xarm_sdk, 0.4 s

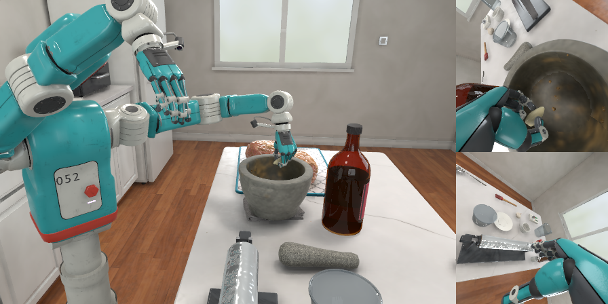R 375 76 371, 0 0 -100, 100 0 0, 63, tips 10 -8 81, 14 69 82, 3 70 83, -8 70 80, -19 69 68. L 235 474 136, -31 11 -94, -89 33 33, 5, tips 11 -19 72, 12 -39 73, 4 -29 43, -7 -28 39, -14 -27 35. Camera 815 -175 500, -72 59 -36, 63 77 0
right.set_servo_cartesian([375.0, 76.3, 371.3, -179.9, 0.1, 89.9])
right.set_gripper_position(850)
right.move_thumb(9.8, -7.6, 81.3)
right.move_index(13.9, 69.4, 82.1)
right.move_middle(2.6, 69.7, 82.7)
right.move_ring(-8.3, 70.1, 80.3)
right.move_little(-18.6, 68.6, 67.6)
left.set_servo_cartesian([235.5, 473.8, 136.4, 160.8, -0.1, -110.2])
left.set_gripper_position(69)
left.move_thumb(11.0, -18.8, 72.3)
left.move_index(11.8, -39.0, 72.8)
left.move_middle(4.4, -28.8, 43.4)
left.move_ring(-6.5, -28.0, 38.7)
left.move_little(-14.3, -26.5, 35.0)

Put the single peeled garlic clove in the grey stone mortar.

right.set_servo_cartesian([374.9, 76.1, 371.4, -179.9, 0.1, 89.9])
left.set_servo_cartesian([234.3, 469.9, 67.4, 160.8, -0.1, -110.2])
left.set_gripper_position(0)
left.move_thumb(11.1, -24.3, 70.2)
left.move_index(12.7, -33.3, 69.4)
left.move_ring(-6.6, -28.1, 38.7)
left.move_little(-14.1, -26.6, 35.0)
